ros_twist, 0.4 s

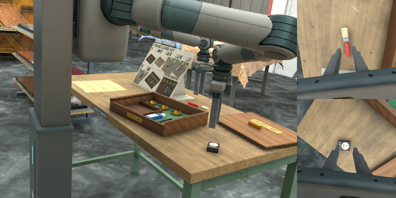R 443 -243 106, 0 1 -100, 74 67 0, 42. L 679 211 89, 0 1 -100, -93 -38 0, 35. Base. Camera -323 -1192 526, 43 86 -28, 90 -43 9

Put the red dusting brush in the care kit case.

right_twist: {linear: {x: 0.003, y: -0.020, z: -0.081}, angular: {x: 0.00, y: -0.01, z: 0.10}}
right_gripper: {position: 0.042}
left_twist: {linear: {x: 0.000, y: -0.001, z: 0.000}, angular: {x: 0.00, y: 0.00, z: 0.00}}
left_gripper: {position: 0.035}
cmd_vel: {linear: {x: 0.000, y: 0.000}, angular: {z: 0.000}}
